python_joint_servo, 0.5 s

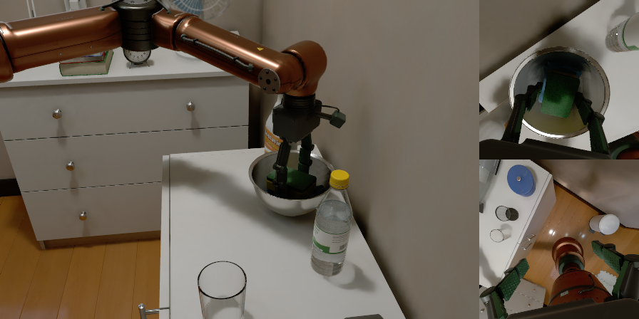R joints 126 44 -87 78 -56 97 -120, 510 6 401, 0 0 -100, 0 -100 0, 138. L joints 35 90 -35 82 92 -84 1, 512 695 73, 0 0 -100, -2 -100 0, 78. Torso joints 343. Camera 909 -11 656, -51 66 -55, 79 61 0
right.servo_j([2.200, 0.765, -1.517, 1.358, -0.980, 1.689, -2.086])
right.gripper.move(0.138)
left.servo_j([0.616, 1.563, -0.608, 1.434, 1.613, -1.462, 0.021])
left.gripper.move(0.078)
torso.move(0.343)

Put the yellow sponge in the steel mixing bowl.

right.servo_j([2.200, 0.766, -1.517, 1.359, -0.980, 1.689, -2.086])
left.servo_j([0.679, 1.634, -0.559, 1.456, 1.667, -1.577, 0.026])
left.gripper.move(0.083)
